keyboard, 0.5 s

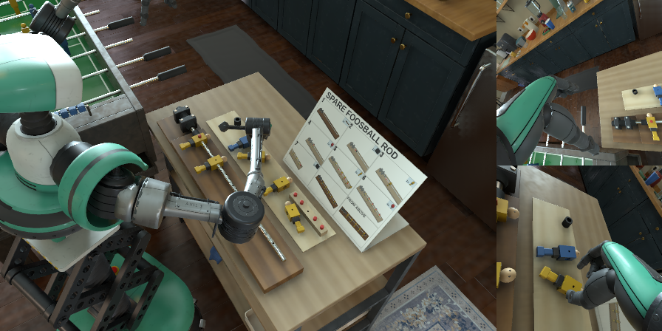R 17 1035 957, 0 100 0, 6 0 100, 27, tips 15 18 125, 15 76 126, 6 43 74, -10 40 66, -21 39 60. L -254 620 1084, 0 100 0, -60 0 -80, 96, tips 15 12 123, 21 -106 124, 4 -106 125, -13 -107 122, -28 -104 102. Base. Camera 1890, 0 77 64, 100 0 0

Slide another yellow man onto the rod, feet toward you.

R> d2 f39 s3 x1
